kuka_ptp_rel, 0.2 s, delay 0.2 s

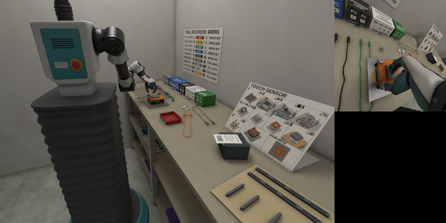R joints 33 4 66 -34 -110 101, 489 -365 99, -1 0 -100, -37 -93 0, 32, tips 15 24 124, 23 70 125, 6 70 126, -10 40 66, -21 39 59. Torso joints 458. Base. Camera -892 -301 534, 90 -13 -41, -15 -99 -1

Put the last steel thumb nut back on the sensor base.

PTP_REL {A1 -4.53, A2 8.73, A3 3.75, A4 11.11, A5 9.90, A6 -12.61}
GRIP(32.1)
